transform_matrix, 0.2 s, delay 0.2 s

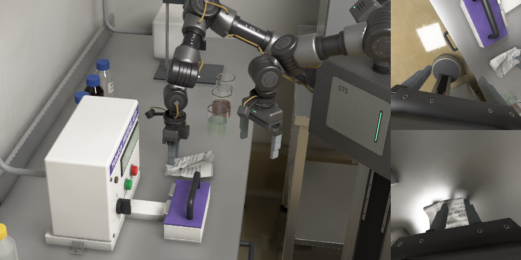R 497 -389 15, 6 5 -100, -75 -65 -8, 38. L 453 -61 219, 0 0 -100, 0 -100 0, 110. Camera 1494 998 1135, -53 -68 -51, -80 60 3
right matrix: 0.653 -0.755 0.061 0.497 -0.757 -0.652 0.048 -0.389 0.004 -0.078 -0.997 0.015; gripper: 0.038
left matrix: 1.000 0.000 0.000 0.453 0.000 -1.000 0.000 -0.061 0.000 0.000 -1.000 0.219; gripper: 0.110

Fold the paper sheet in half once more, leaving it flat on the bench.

right matrix: 0.648 -0.760 0.045 0.503 -0.762 -0.647 0.044 -0.384 -0.005 -0.063 -0.998 0.013; gripper: 0.053
left matrix: 1.000 0.000 -0.001 0.453 0.000 -1.000 0.001 -0.062 -0.001 -0.001 -1.000 0.219
